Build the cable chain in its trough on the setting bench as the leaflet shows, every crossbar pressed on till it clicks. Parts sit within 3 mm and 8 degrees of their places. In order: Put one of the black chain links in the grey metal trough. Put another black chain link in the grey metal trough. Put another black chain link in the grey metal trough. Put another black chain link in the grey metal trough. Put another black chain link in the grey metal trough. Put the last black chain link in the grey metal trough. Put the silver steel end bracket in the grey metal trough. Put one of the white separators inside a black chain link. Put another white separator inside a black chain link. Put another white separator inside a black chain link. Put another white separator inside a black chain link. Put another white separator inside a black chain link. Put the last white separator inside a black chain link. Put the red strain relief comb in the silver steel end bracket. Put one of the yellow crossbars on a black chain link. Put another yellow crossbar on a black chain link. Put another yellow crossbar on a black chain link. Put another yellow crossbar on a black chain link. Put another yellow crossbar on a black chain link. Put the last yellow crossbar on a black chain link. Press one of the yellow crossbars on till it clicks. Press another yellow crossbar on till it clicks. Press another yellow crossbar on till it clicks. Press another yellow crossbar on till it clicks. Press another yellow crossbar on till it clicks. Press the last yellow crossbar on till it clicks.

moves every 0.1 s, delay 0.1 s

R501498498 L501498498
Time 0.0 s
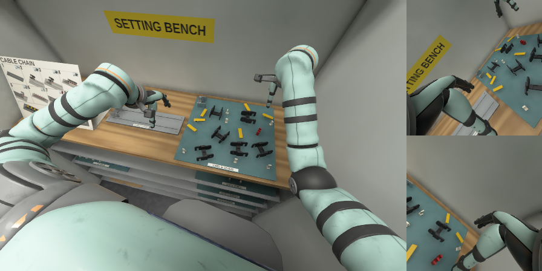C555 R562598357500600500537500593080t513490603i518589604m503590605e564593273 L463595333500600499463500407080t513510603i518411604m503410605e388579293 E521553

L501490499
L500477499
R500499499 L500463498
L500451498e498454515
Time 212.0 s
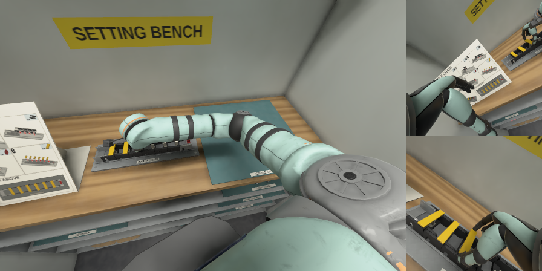C551 R443619330475597495480499598035t513506605i512570605m506537553e533586323 L391571248500600499549499413080t513510603i518411604m503410605e382547159 E471547

hold
hold
R501499499
R501501500
R502503501
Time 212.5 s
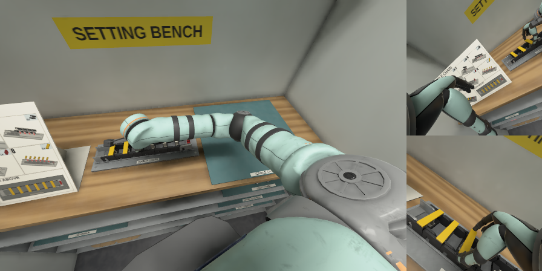C551 R444620330475597495480499598035t513506605i512570605m506537553e533586323 L391571248500600499549499413080t513510603i518411604m503410605e382547159 E471547

R502504500
R501503499
R501503499
R501503500
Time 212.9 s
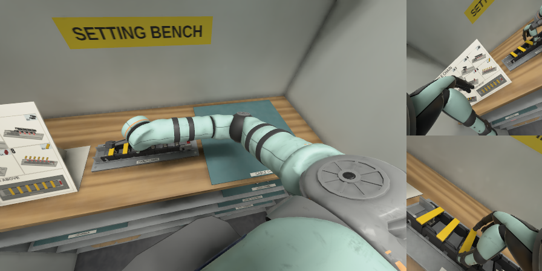C551 R444622330475597495480499598035t513506605i512570605m506537553e534587322 L391571248500600499549499413080t513510603i518411604m503410605e382547159 E471547

R501503500
R501502499
hold
hold
Rt500512499i501488499
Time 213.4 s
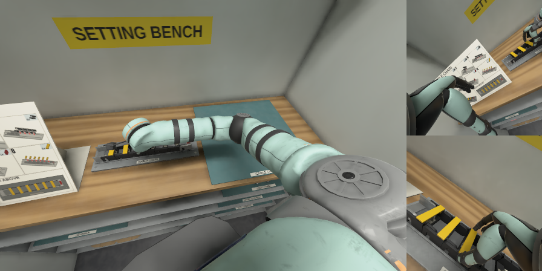C551 R444623330475597495480499598036t513505605i512571605m506537553e534587322 L391571248500600499549499413080t513510603i518411604m503410605e382547159 E471547

Rt500504500i500496500
Rt500499500i500501500
Rt500499500i500501500
R502499500t500498500i500502500
Rt500498500i500502500
Rt500494500i500507500m500500501
Rt500494500i500507500m500499505
Rt500497500m500500505
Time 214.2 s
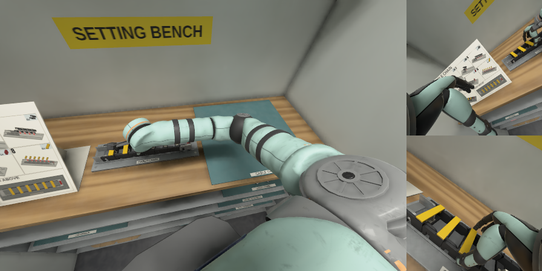C551 R444624330475597495480499598041t513502605i512575605m506537553e534587322 L391571248500600499549499413080t513510603i518411604m503410605e382547159 E471547

Rm500500505
Rm500500505
hold
hold
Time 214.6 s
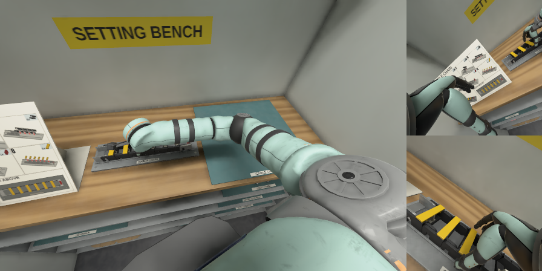C551 R444623330475597495480499598047t513499605i512580605m506536561e534588322 L391571248500600499549499413080t513510603i518411604m503410605e382547159 E471547

R501498499
R501495499
R501486500501500500500
R503476501e499488507
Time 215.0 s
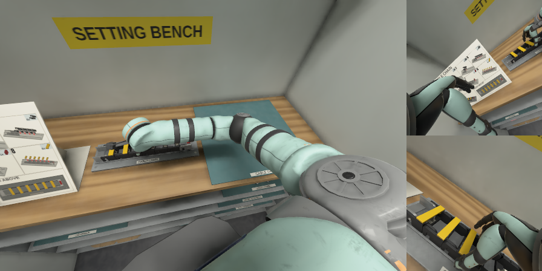C551 R444622330475597495480499598046t513499605i512580605m506536562e534587322 L391571248500600499549499413080t513510603i518411604m503410605e382547159 E471547

R514471508500499499500
R528473517500498498500
R542482526500498498500
R552493532501498497500
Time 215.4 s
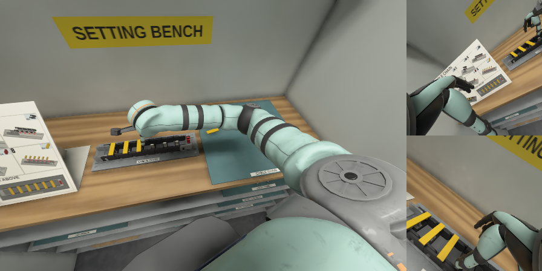C551 R452611335476597496478499597046t513499605i512580605m506536562e539581326 L391570248500600499549499413080t513510603i518411604m503410605e383547159 E471547

R556498534501498496500
R556499534500498496500
R556499532500497496500
R557499529501497496500
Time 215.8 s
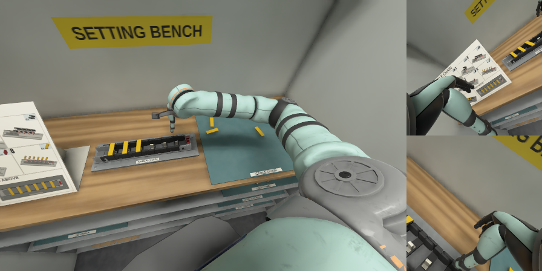C551 R476611350481598496474499597046t513499605i512580605m506536562e562577328 L391570248500600499549499413080t513510603i518411604m503410605e382547158 E471547

R560499523501497496500
R562499518501497496500e553476483
R563498513501497496500e551471479
R564498508501497496500
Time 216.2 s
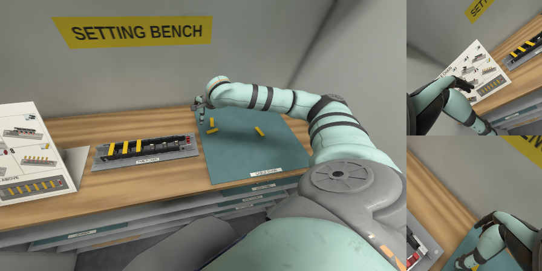C551 R507611361488599497469499595046t513499605i512580605m506536562e592565319 L391570248500600499549499413080t513510603i518411604m503410605e382547158 E471547

R564499502501498496500
R565499498501498496500
R564499496501497496500
R564499495501497496500
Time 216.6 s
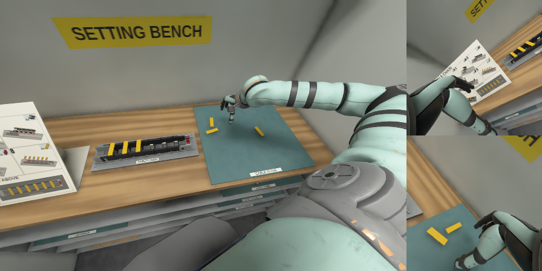C551 R535611361494600499465499594046t513499605i512580605m506536562e609546305 L391570248500600499549499413080t513510603i518411604m503410605e382547159 E471547

R564498495501498497500
R562499494500498497500
R556503494500498497500
R547509496501498498500
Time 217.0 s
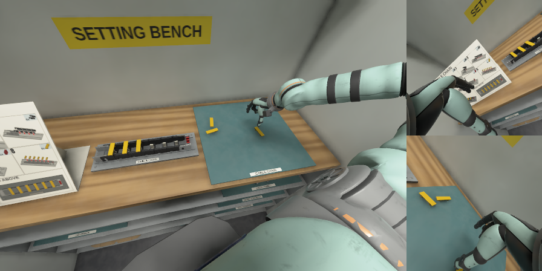C551 R563612359499600500461500592046t513499605i512580605m506536562e609521294 L391570248500600499549499413080t513510603i518411604m503410605e382547159 E471547

R528517497
R510521498500500499500
R502513499
R500503500
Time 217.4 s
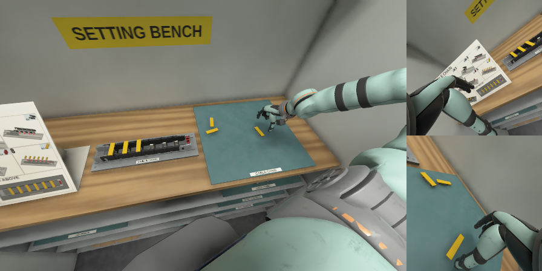C551 R570619358500600500460500592046t513499605i512580605m506536562e610523294 L391570248500600499549499413080t513510603i518411604m503410605e382547159 E471547

hold
hold
hold
hold
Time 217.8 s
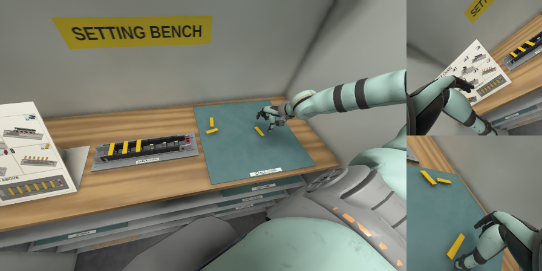C551 R570619358500600500460500592046t513499605i512580605m506536562e610524294 L391570248500600499549499413080t513510603i518411604m503410605e382547159 E471547

R499499498
hold
hold
R500498499
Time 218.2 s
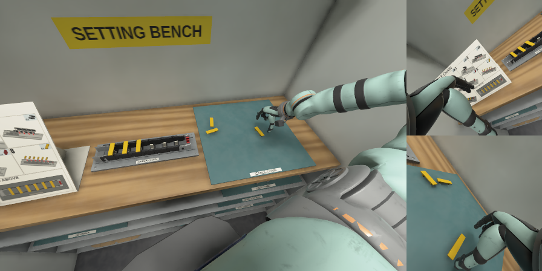C551 R570619358500600500460500592046t513499605i512580605m506536562e610524294 L391570248500600499549499413080t513510603i518411604m503410605e382547159 E471547

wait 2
R500508499
R500518499
R500520500
R500518499
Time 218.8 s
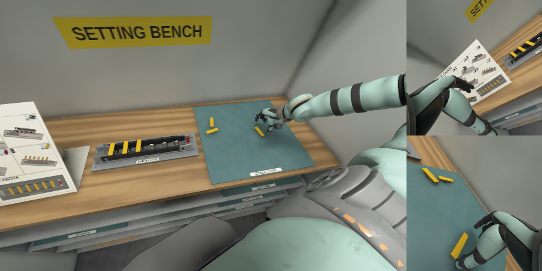C551 R570624358500600500460500592046t513499605i512580605m506536562e611528296 L391570248500600499549499413080t513510603i518411604m503410605e382547159 E471547

R501513499
R500507499
R500502499
hold
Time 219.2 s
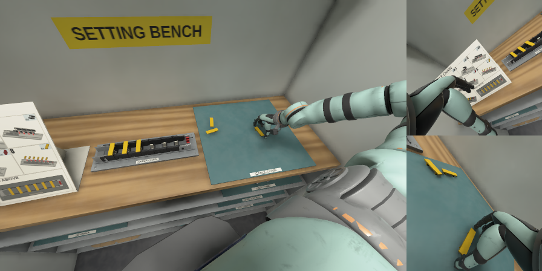C551 R570630358500600500460500592046t513499605i512580605m506536562e612534297 L391570248500600499549499413080t513510603i518411604m503410605e382547159 E471547

hold
Rt500502500i501497500
Rt500508500i501491500
Rt500511500i500488500
Rt500511500i500493500
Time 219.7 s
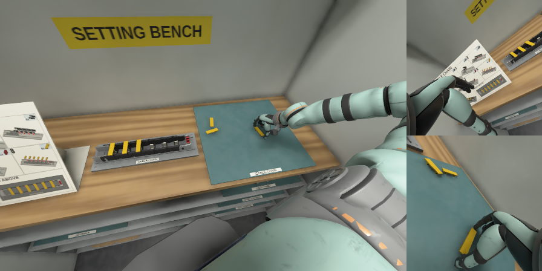C551 R570631358500600500460500592039t513503605i513574605m506536562e612534297 L391570248500600499549499413080t513510603i518411604m503410605e382547159 E471547

Rt500499500i500499500
Rt500504500i500493500
Rt501509500i501487500m500500498
Rt501515499i501484498m500500497
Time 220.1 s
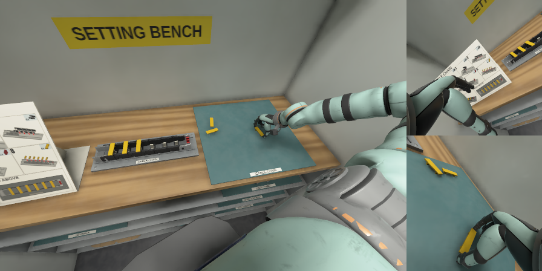C551 R570630358500600500460500592036t513505605i513571605m506536562e612534297 L391570248500600499549499413080t513510603i518411604m503410605e382547159 E471547

R500497499
R500486499t500517499i501485498m500500497
R500473499
R500458499m500500497
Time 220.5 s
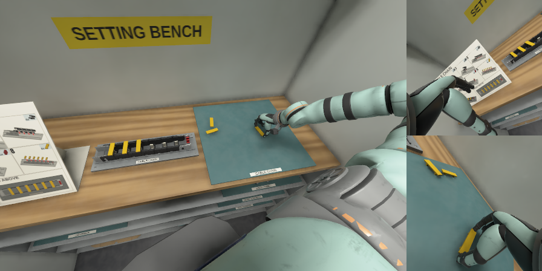C551 R570628358500600500460500592035t513505605i513569605m506537559e612532296 L391570248500600499549499413080t513510603i518411604m503410605e382547159 E471547

R495449499500501500500
R474459501500502500500
R452476504500502500500m500500498
R441489506499503500500
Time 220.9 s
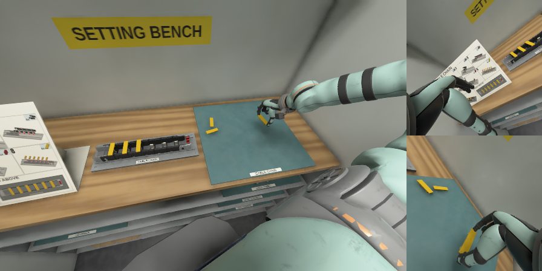C551 R562609359501600501462500593035t512505605i512569605m506537556e609522295 L391570248500600499549499413080t513510603i518411604m503410605e382547159 E471547

R437496507500503501500e504566529
R436499508501503501500m500501498e488571538
R435499506501503500500
R434498502501503500500
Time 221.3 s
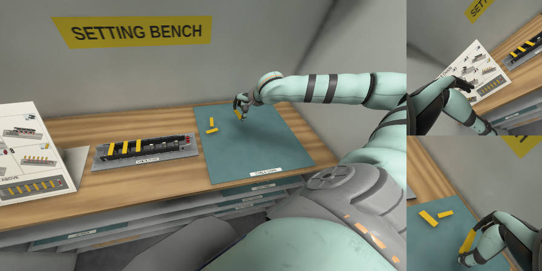C552 R533608362499600500467500594035t512505605i512569605m506537553e605551310 L391570248500600499549499413080t513510603i518411604m503410605e382547159 E471547

R434497498501503500500
R435498491501503500500
R437498485501503500500
R439498479501503500500
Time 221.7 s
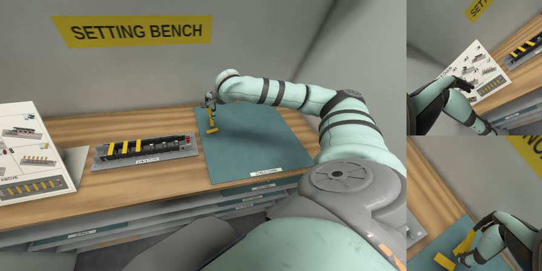C552 R504607360500600500471500596035t512505605i512569605m506538553e582567324 L391570248500600499549499413080t513510603i518411604m503410605e382547158 E471547

R441499473500503500500
R444499467500503500500
R446498463500503500500
R447499462500503500500
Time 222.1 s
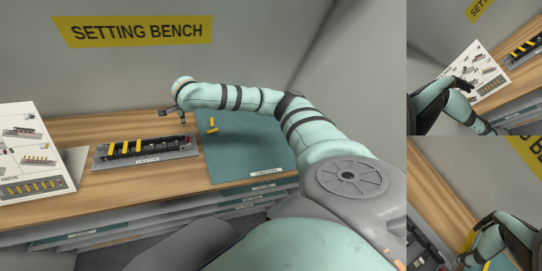C552 R481607350500600500476500597035t512505605i512569605m506538553e561571330 L391570247500600499549499413080t513510603i518411604m503410605e382547158 E471547

R449501463501503501500
R459510469
R472519478500501501500
R487523489
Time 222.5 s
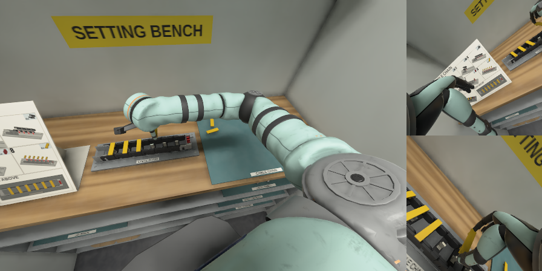C551 R459610334500600501480499598035t512505605i512569605m506538553e537573329 L391570247500600499549499413080t513510603i518411604m503410605e383547159 E471547

R498522497
R502513499
hold
R501499499500500500500
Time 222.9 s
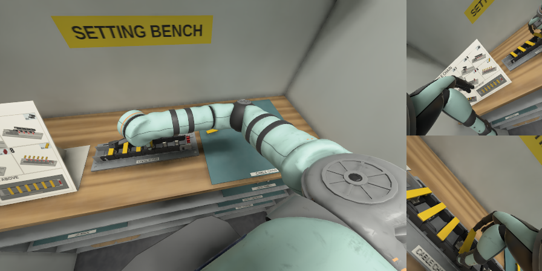C551 R455619331500600501480499598035t512505605i512569605m506538553e533579326 L391570247500600499549499413080t513510603i518411604m503410605e382547158 E471547

R501498500
hold
R502501501
R502503502
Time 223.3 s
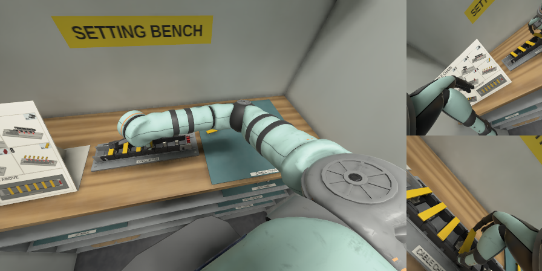C551 R455619332500600501480499598035t512505605i512569605m506538553e533579326 L391570247500600499549499413080t513510603i518411604m503410605e383547159 E471547

R501503501
R501503500
R501504499
R501504499
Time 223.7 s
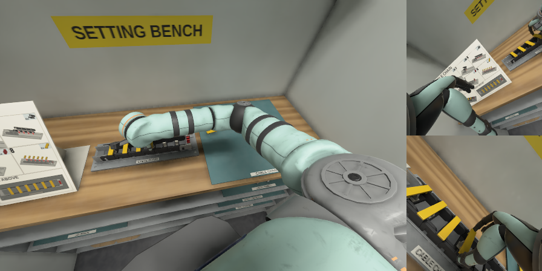C551 R455621332500600500480499598035t512505605i512569605m506538553e533580326 L391570247500600499549499413080t513510603i518411604m503410605e382547159 E471547

R502503500
R502503500
hold
R501500499
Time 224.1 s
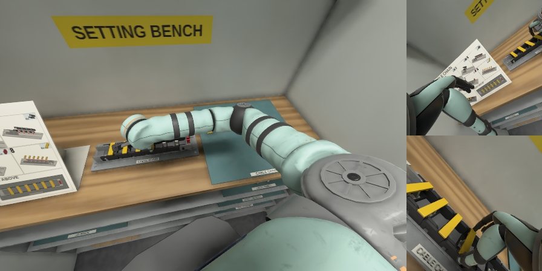C551 R455623332500600501480499598035t512505605i512569605m506538553e533581325 L391570248500600499549499413080t513510603i518411604m503410605e382547159 E471547

hold
hold
R501500500499500500500t501510500i501491500
Rt500502500i500498500
Rt500499500i500501500
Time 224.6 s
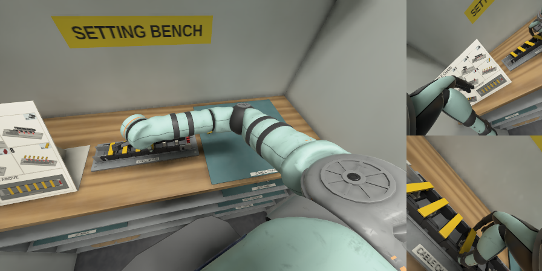C551 R455623332500600500480500598036t512505605i512570605m506538553e533581325 L391570248500600499549499413080t513510603i518411604m503410605e382547159 E471547

Rt500499500i500501500
Rt500498500i500502500
Rt500498500i500503500
R502498499t500493500i500509500m500499503
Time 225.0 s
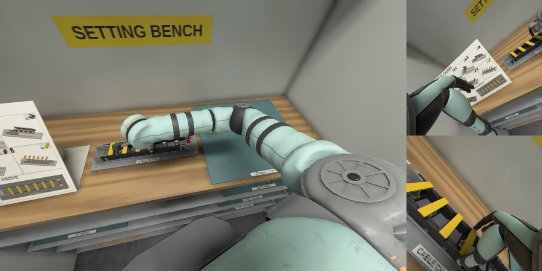C551 R455623332500600500480500598039t512503605i512572605m506538553e533581325 L391570248500600499549499413080t513510603i518411604m503410605e383547159 E471547

Rt501494500m500499506
Rt501497500m500499506
Rt501501500m500500505
Rm500500504
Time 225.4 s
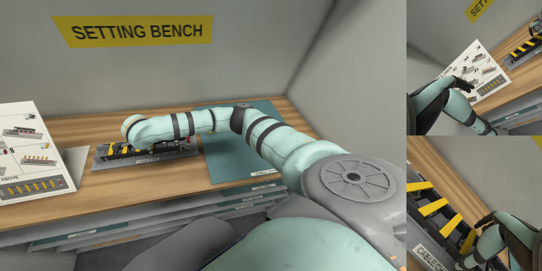C551 R455623332500600500480500598048t513497605i512580605m506536559e533581325 L391570247500600499549499413080t513510603i518411604m503410605e382547159 E471547

hold
hold
R501498499
R501493499
R501482500m500500501
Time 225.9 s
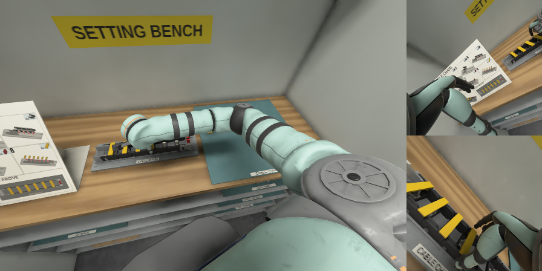C551 R455623332500600500480500598047t513499605i512580605m506536562e533581325 L391570247500600499549499413080t513510603i518411604m503410605e382547159 E471547

R502476508500499500500
R504478526500496500500
R506485543500493500500
R508492556500490500500
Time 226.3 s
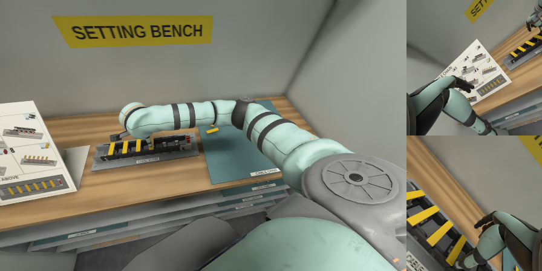C551 R456614340500600500476500597047t513499605i512580605m506536562e537575329 L391570248500600499549499413080t513510603i518411604m503410605e383547159 E471547

R511496562500486501500
R517498561501482501500
R528498551501477501500
R545498531501471501500
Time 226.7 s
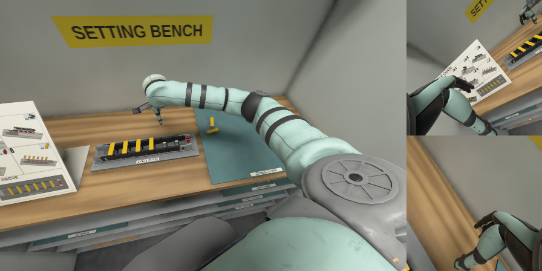C552 R460613363501600499458501591047t513499605i512580605m506536563e544573330 L391570247500600499549499413080t513510603i518411604m503410605e382547158 E471547

R557498510501467501500
R558499493500465501500
R554499484499463501500
R549499482499463500500
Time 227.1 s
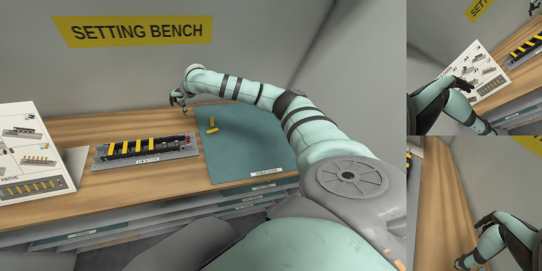C552 R484613369500600501416500555047t513499605i512580605m506536563e574569327 L391570247500600499549499413080t513510603i518411604m503410605e382547158 E471547

R545500482499463500500
R543500482499463500500
R542500482499464500500
R541501483499466500500
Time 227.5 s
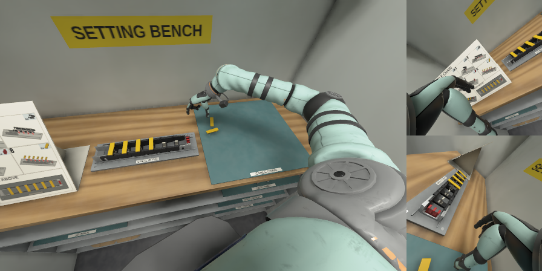C551 R504613361500600501400500502047t513499605i512580605m506536563e588567321 L391570248500600499549499413080t513510603i518411604m503410605e382547158 E471547

R534506486498470499500
R521513491498478499500
R508516495499486499500
R502509497499493499500
